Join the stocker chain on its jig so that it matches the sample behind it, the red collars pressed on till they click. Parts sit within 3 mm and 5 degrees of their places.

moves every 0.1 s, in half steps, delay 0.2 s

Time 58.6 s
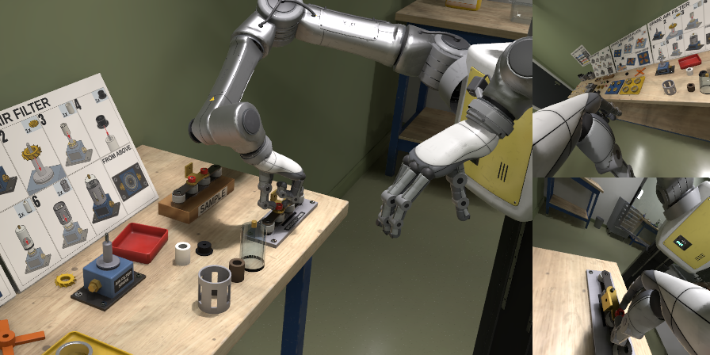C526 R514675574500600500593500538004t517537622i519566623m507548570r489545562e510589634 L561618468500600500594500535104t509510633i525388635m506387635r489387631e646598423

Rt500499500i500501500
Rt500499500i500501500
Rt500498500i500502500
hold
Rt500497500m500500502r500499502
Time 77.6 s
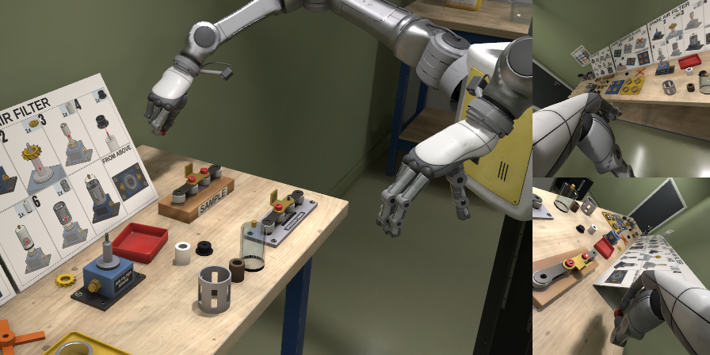C526 R449658623472596508464497407004t517536622i519565623m507548569r489546562e535582689 L561618468500600500594500535104t509510633i525388635m506387635r489387631e646598423

R580498443501460496500i500496499m500500501
R585500444499460496500
R587500446499462496500t500504499r500499501
R586502450500462498500t500503499i500497499m500499502r500499502
R589504454500460500500t500502499i500498499m500499503r500499503
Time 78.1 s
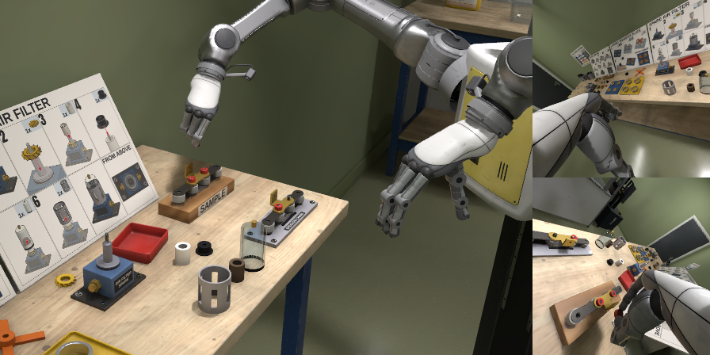C526 R469657608473596499498499400004t517536622i518565624m507549569r489546561e538582691 L561618468500600500594500535104t509510633i525388635m506387635r489387631e646598423

R590504459500460498500t500501499m500499504r500499503
R593502463500460500500i500499499m500499504r500499503
R595500465500462500500m500500503r500499503
R595502467500462500500t500504499i500497499e494496493
R593506465500462502500t501506498i501494498m500500499r500500499
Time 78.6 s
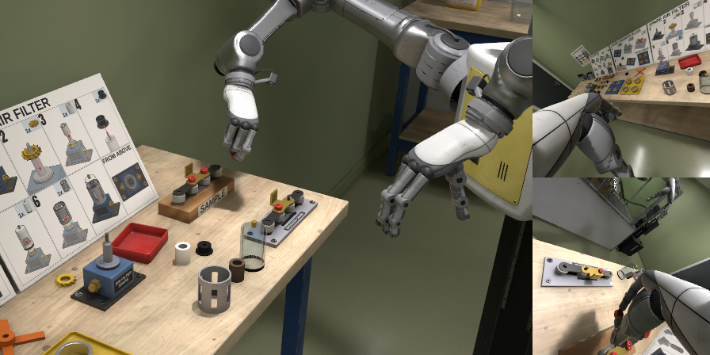C526 R494658595474596490535500406005t517536622i518565623m507547574r489544566e538582692 L561618468500600500594500535104t509510633i525388635m506387635r489387631e646598423

R596512462498468502500m500500497r500501497
R597520464498476500500
R576532474m500500497r500501497
R546540487500496500500t500505499m500501497
R521544494t500504499i500496499
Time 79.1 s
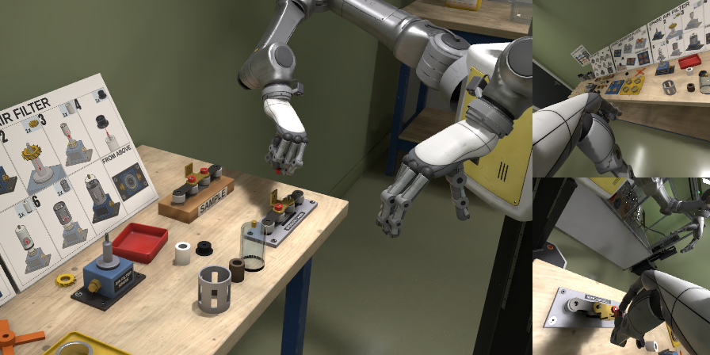C526 R516661586475595483556500417003t517536622i519564623m507547572r489545564e536582690 L561618468500600500594500535104t509510633i525388635m506387635r489387631e646598423

R509542496i500497499m500501499
R502528500t500502499i500498499m500500502r500500501
Rm500499503r500499502
Rm500499503r500499503
Rt500503499m500499502
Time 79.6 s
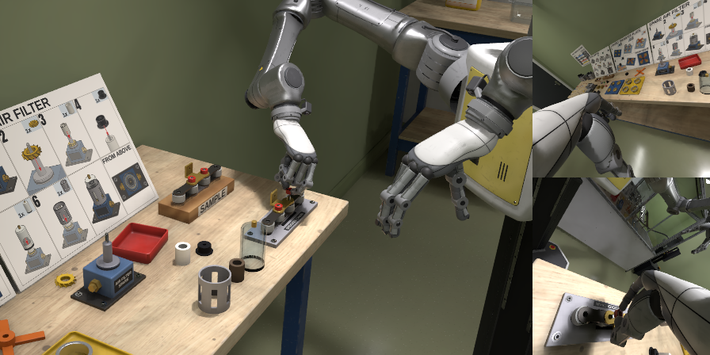C526 R520671584476596484557500418004t517536622i519565623m507548571r489545563e532585687 L561618468500600500594500535104t509510633i525388635m506387635r489387631e646598423

hold
R502500502
R501504504
R501504504
R500504502
R500506502
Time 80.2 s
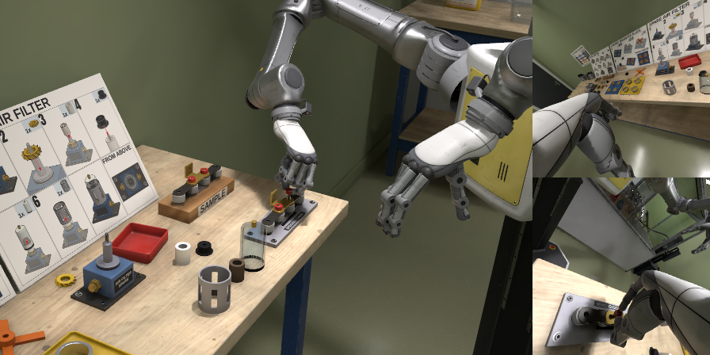C526 R520672585476596484557500418004t517536622i519565623m507547573r489545565e532586687 L561618468500600500594500535104t509510633i525388635m506387635r489387631e646598423

R500506502
R502504500
R504502497
R504502499
R505502503
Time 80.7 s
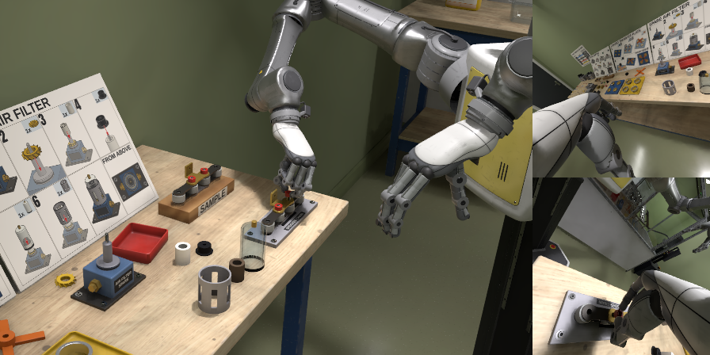C526 R520673585475596483557500418004t517536622i519565623m507547573r489545565e531587687 L561618468500600500594500535104t509510633i525388635m506387635r489387631e646598423

R503502505
R501502506
R501502504
R502502500
R502502500
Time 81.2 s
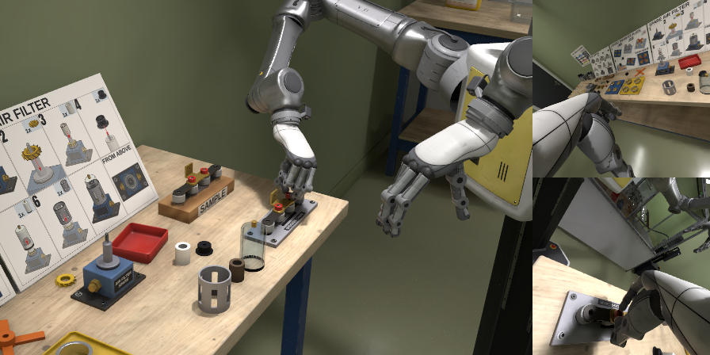C526 R520674585475596483557500418004t517536622i519565623m507547573r489545565e532587687 L561618468500600500594500535104t509510633i525388635m506387635r489387631e646598423

hold
Rt500503500
Ri500497499r500500499
Rm500501499
Rt500501500i500499500m500500499
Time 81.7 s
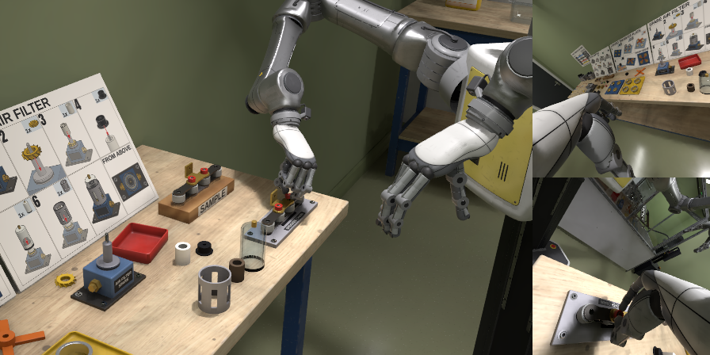C526 R520674585475596483557500418003t517536621i519564623m507547573r489545565e532587687 L561618468500600500594500535104t509510633i525388635m506387635r489387631e646598423

Rt500499500i500501500m500500501r500500501
Rm500499501r500500501
Rt500498500i500501500
Ri500502500
Rt500497500i500503500
hold
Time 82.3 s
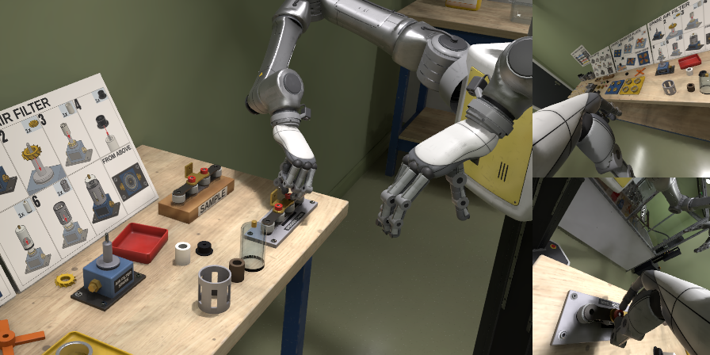C526 R520674585476596484557500418005t517535622i519565623m507546573r489545565e531587687 L561618468500600500594500535104t509510633i525388635m506387635r489387631e646598423

R502498500500500498500t500499500
R502492500503500493500i499501500m500500503r500499503
R500486500508500488500t500499500i499501500m500500505r500499504
R498484500513500483500m499501505r500499505
R498490498518500476500t500499501i500501501m499501504
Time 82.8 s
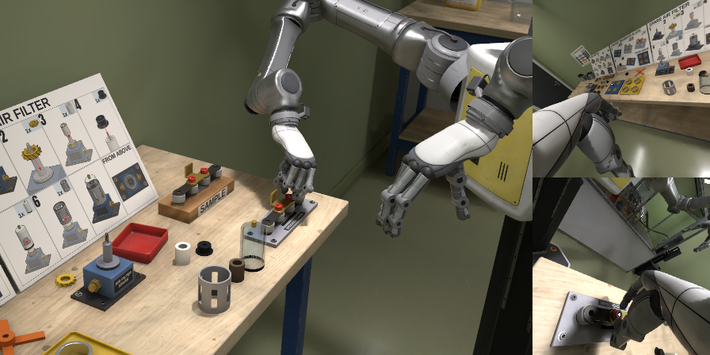C526 R520673585480597486557500418008t517533622i518568623m507546576r489544568e531587686 L561618468500600500594500535104t509510633i525388635m506387635r489387631e646598423

R497494496519500474500r500500502
R495496497518500476500
R498498498511500484500
R502498502505500493500
hold
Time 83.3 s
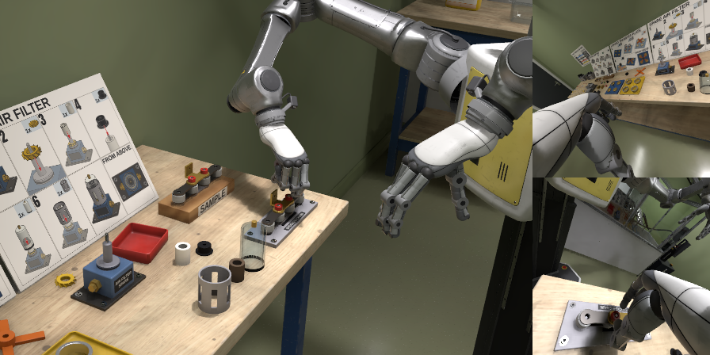C526 R519672585500600499557499418011t517532622i518570624m506547580r489543571e525586678 L561618468500600500594500535104t509510633i525388635m506387635r489387631e646598423

R502498502
hold
hold
R500500502
R500502502
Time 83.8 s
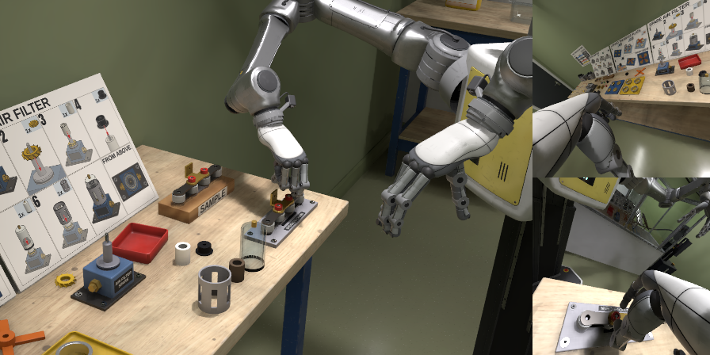C526 R520672585501600500557499418011t517532622i518570624m506547580r489543571e525586678 L561618468500600500594500535104t509510633i525388635m506387635r489387631e646598423

hold
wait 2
R502496502t501504500i500496500
Rt501505500i500494500
R502498500t501506500
R502502500t501505500i501494500
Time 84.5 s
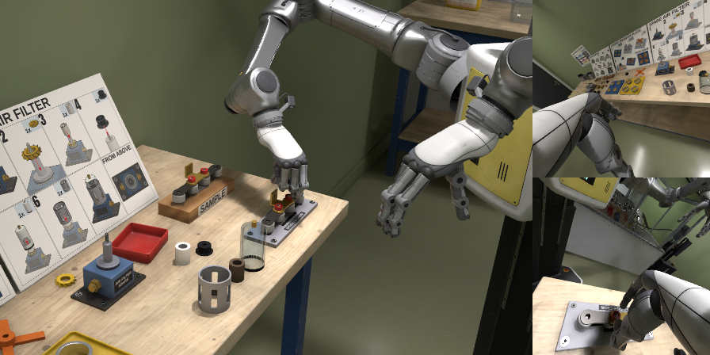C526 R519672585501600500557500418008t517534623i518568624m506547580r489543571e525586678 L561618468500600500594500535104t509510633i525388635m506387635r489387631e646598423

R502508500t501504499i501496498
R502510502t500502500i500498500m500500501
R502510502t500502499i500497499e494500489
R500508502t500505498i500495498m500500499r500500499e494500489
R500510502t500505498i501494498m500500497r500500497
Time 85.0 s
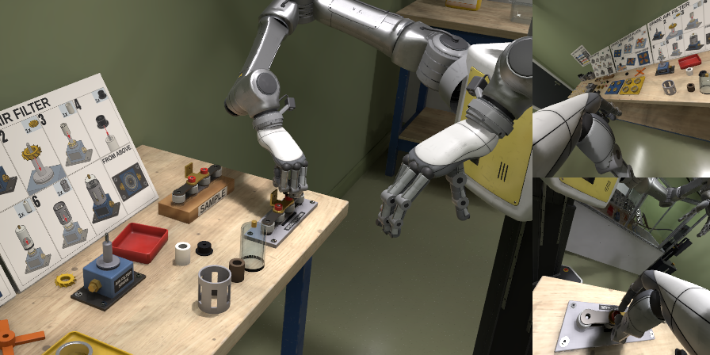C526 R520674585501600500557499418000t518540622i519562623m507547580r489543571e525586677 L561618468500600500594500535104t509510633i525388635m506387635r489387631e646598423

R499512504t500503499i501496499m500500496
R499510506500500502500m500500497r500500497
Rm500500497r500501498
hold
Rr500501499
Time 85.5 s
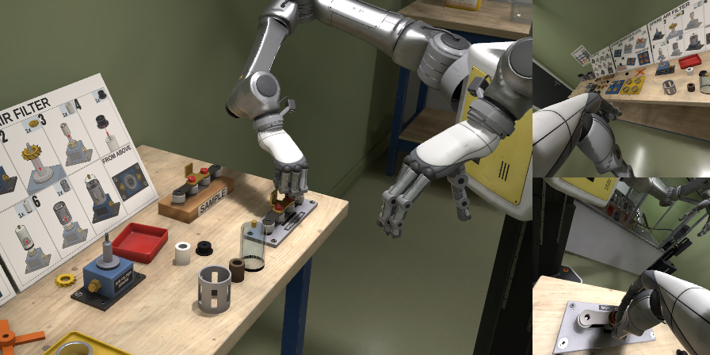C526 R520674584500600500557500418000t519544620i520559621m507547576r489543568e524586676 L561618468500600500594500535104t509510633i525388635m506387635r489387631e646597423

hold
R497510507
R498512509
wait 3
R497502507
R497494507
R497492507t499497501i499501501m500500501r500499501
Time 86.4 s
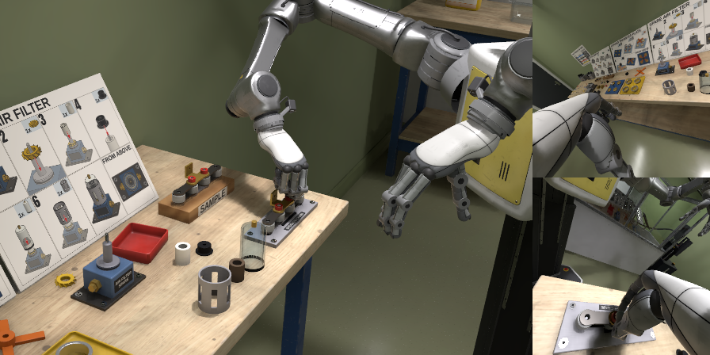C526 R520674584500600500557500418000t519544620i520560621m507547574r489545566e524586676 L561618468500600500594500535104t509510633i525388635m506387635r489387631e646598423

Rt499492501i499506501m500500502r500499503
R503496504t498489501i498510501r500499505
Ri499509501m500500502
R505504503t499494501m500500502
R505508503m500500502
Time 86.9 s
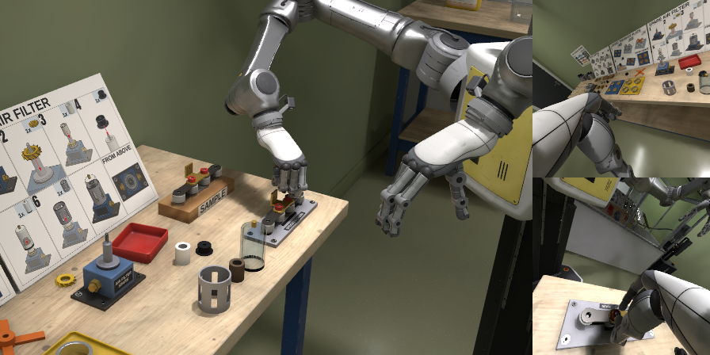C526 R519673585500600500557500418007t517534622i518568623m507547576r489543571e525585677 L561618468500600500594500535104t509510633i525388635m506387635r489387631e646597423

R503510504m500500502
R502506502m500500503
hold
hold
R502500502t500502500i500498500
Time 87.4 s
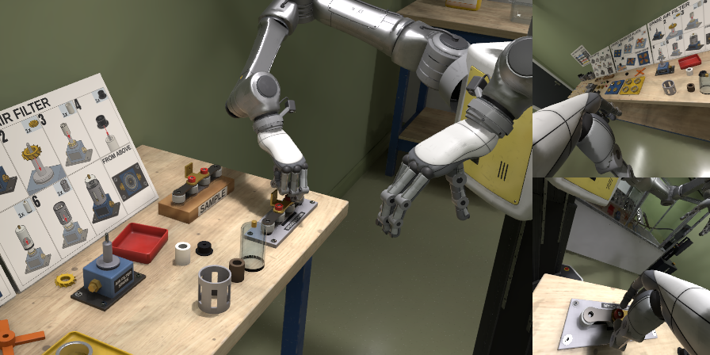C526 R520675585500600500557500418011t517532622i518570624m507546580r489544571e525586677 L561618468500600500594500535104t509510633i525388635m506387635r489387631e646597423

Rt501505500i500495500
hold
Rt501505500i501495500
Rt501505500i500499500
Rt500501499i500498499
Rt500504499i500495498m500500498r500500498
Ri501495498m500500496r500500497
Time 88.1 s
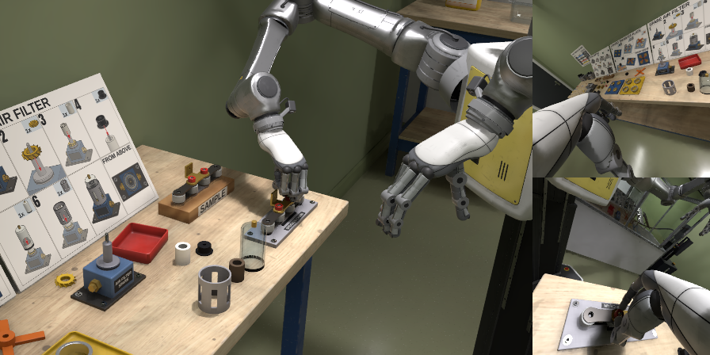C526 R520675585500600500557500418004t517537623i519566624m507547580r489544571e525586677 L561618468500600500594500535104t509510633i525388635m506387635r489387631e646597423

Rt500504499r500500497
Rm500500496r500500497
Rm500500497r500500497
R502498502m500500497r500500497
R502496502
R502494502m500501498r500501498
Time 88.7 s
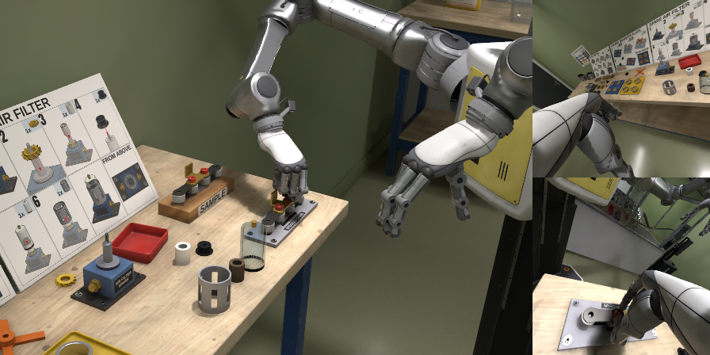C526 R520675585500600500557500418003t517537622i519566624m507547574r489544566e525586677 L561618468500600500594500535104t509510633i525388635m506387635r489387631e646597423

R502492502
hold
Rt500503499m500500499
Rt500504499i500497499
hold
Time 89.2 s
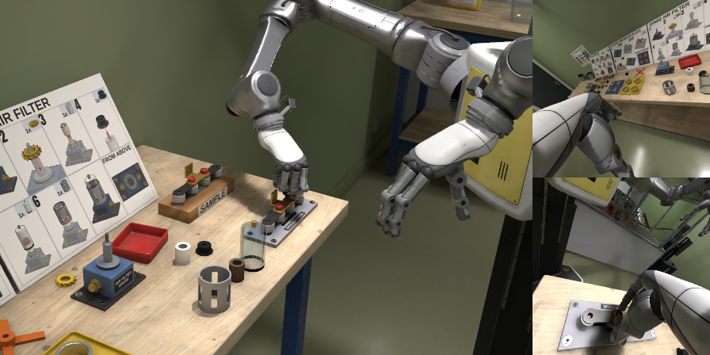C526 R520674585500600500557500418002t518538622i519564623m507547571r489545564e525586677 L561618468500600500594500535104t509510633i525388635m506387635r489387631e646597423

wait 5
R505476503t500502499i500498499
R509454504t500500501i500499500
R524444507500494500500t500496500i500503500m500500502r500500502
R542446514500486500500m500499504r500499504
R563442520500474500500t499494500i499506501m500498504r500499505
R579438527500466500500t499493500i499508501m500500506r500499505
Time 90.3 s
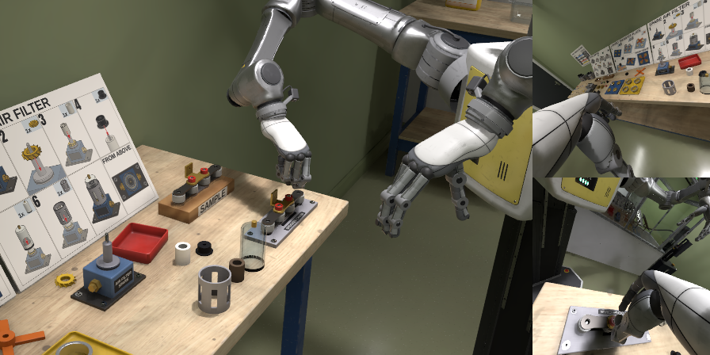C526 R523666586500600500559500419003t517537622i519565623m507547572r489545565e528581680 L561618468500600500594500535104t509510633i525388635m506387635r489387631e646597423

R594440530502460498500t498490500i498510500
R600444531502460498500t498489500i498511500m500501504r500500502
R596448532502462498500t498489500i498511501e518478509
R586454532502466498500t498489503i499510504e518478509
R569464527502474498500i500506503e514484507
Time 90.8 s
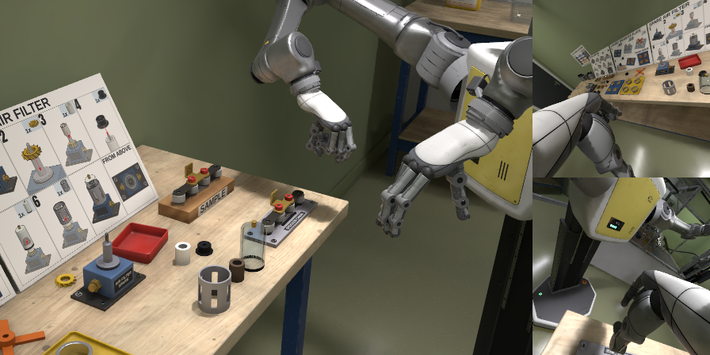C526 R545651593499600499581500441022t515525622i517578624m507547580r489543571e535575685 L561618468500600500594500535104t509510633i525388635m506387635r489387631e646598423

R551474518502486498500t499496502i500502501e509490506
R529486511502494498500
R511496504
hold
hold
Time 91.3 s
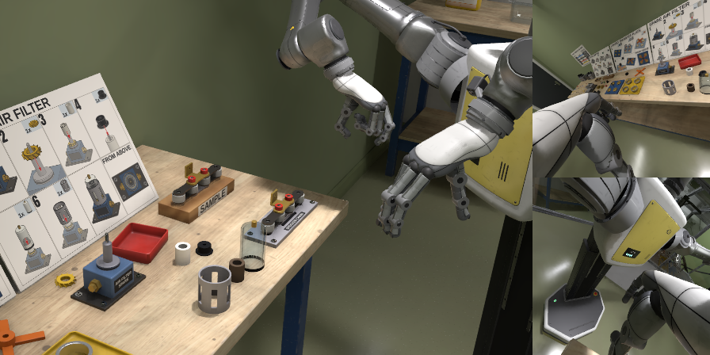C526 R558644597499600500589501455034t514516625i516585627m507547580r489543571e538572687 L561618468500600500594500535104t509510633i525388635m506387635r489387631e646598423

hold
hold
hold
hold
hold
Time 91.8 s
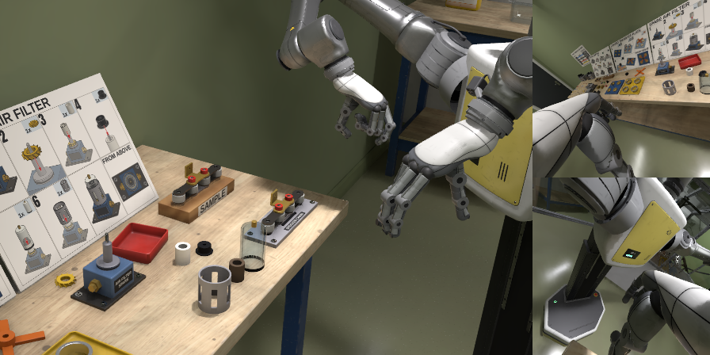C526 R558644597500600500589500455034t514516625i516585626m507547580r489543571e538572687 L561618468500600500594500535104t509510633i525388635m506387635r489387631e646598423

hold
hold
hold
hold
hold
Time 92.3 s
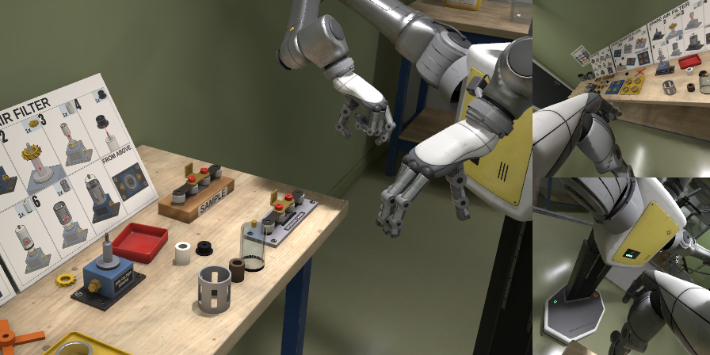C526 R558644597500600500589500455034t514516625i516585626m507547580r489543571e538572687 L561618468500600500594500535104t509510633i525388635m506387635r489387631e646598423

done
